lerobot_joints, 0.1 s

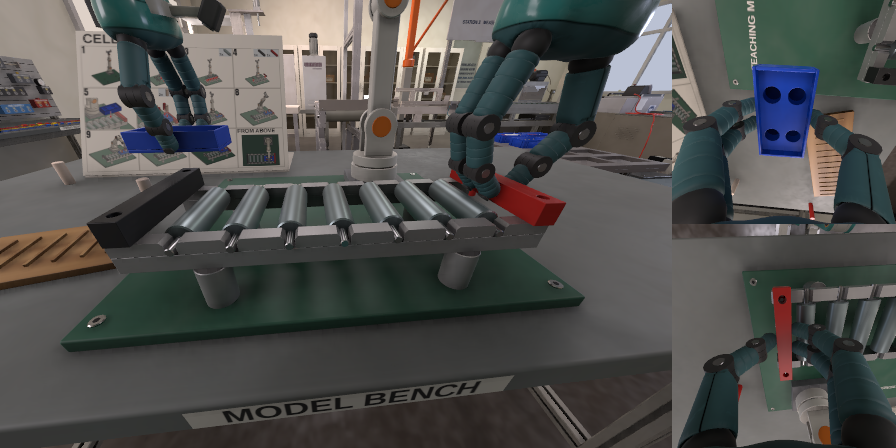R joints 96 66 -60 128 94 -90 -15, 388 -126 75, -2 8 -100, -17 98 8, 14, tips 0 -16 145, 12 15 147, -12 15 147. L joints 109 77 -77 113 -84 85 -110, 484 223 96, 6 1 -100, -99 -16 -6, 51, tips 0 34 145, 12 -34 147, -12 -34 147. Torso joints 399. Base. Head 3 30. Camera 188 6 138, 87 5 -50, 6 -100 0
{"right_j1.pos": 96.5, "right_j2.pos": 65.6, "right_j3.pos": -60.4, "right_j4.pos": 128.3, "right_j5.pos": 94.3, "right_j6.pos": -89.7, "right_j7.pos": -15.0, "right_grip.pos": 11, "right_thumb_x.pos": 0.0, "right_thumb_y.pos": -16.1, "right_thumb_z.pos": 144.8, "right_index_x.pos": 11.5, "right_index_y.pos": 15.3, "right_index_z.pos": 146.6, "right_middle_x.pos": -11.5, "right_middle_y.pos": 15.1, "right_middle_z.pos": 146.5, "left_j1.pos": 109.2, "left_j2.pos": 76.9, "left_j3.pos": -76.6, "left_j4.pos": 113.3, "left_j5.pos": -83.8, "left_j6.pos": 84.7, "left_j7.pos": -109.5, "left_grip.pos": 40, "left_thumb_x.pos": 0.0, "left_thumb_y.pos": 33.9, "left_thumb_z.pos": 145.5, "left_index_x.pos": 11.5, "left_index_y.pos": -34.1, "left_index_z.pos": 146.5, "left_middle_x.pos": -11.5, "left_middle_y.pos": -33.9, "left_middle_z.pos": 146.5, "t1.pos": 398.7, "forward.pos": 0.0, "left.pos": 0.0, "turn_left.pos": 0.0, "pan.pos": 3.4, "tilt.pos": 29.9}

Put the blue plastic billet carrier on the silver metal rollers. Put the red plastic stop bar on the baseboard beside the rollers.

{"right_j1.pos": 97.9, "right_j2.pos": 66.4, "right_j3.pos": -59.2, "right_j4.pos": 128.3, "right_j5.pos": 96.5, "right_j6.pos": -90.6, "right_j7.pos": -15.1, "right_grip.pos": 17, "right_thumb_x.pos": 0.0, "right_thumb_y.pos": -20.1, "right_thumb_z.pos": 144.8, "right_index_x.pos": 11.5, "right_index_y.pos": 20.3, "right_index_z.pos": 146.6, "right_middle_x.pos": -11.5, "right_middle_y.pos": 20.1, "right_middle_z.pos": 146.5, "left_j1.pos": 112.9, "left_j2.pos": 68.1, "left_j3.pos": -78.0, "left_j4.pos": 113.9, "left_j5.pos": -83.4, "left_j6.pos": 85.2, "left_j7.pos": -100.3, "left_grip.pos": 28, "left_thumb_x.pos": 0.0, "left_thumb_y.pos": 18.9, "left_thumb_z.pos": 142.4, "left_index_x.pos": 11.5, "left_index_y.pos": -22.0, "left_index_z.pos": 144.5, "left_middle_x.pos": -11.5, "left_middle_y.pos": -21.8, "left_middle_z.pos": 144.5, "t1.pos": 397.8, "forward.pos": 0.0, "left.pos": -0.1, "turn_left.pos": 0.0, "pan.pos": 3.4, "tilt.pos": 29.8}
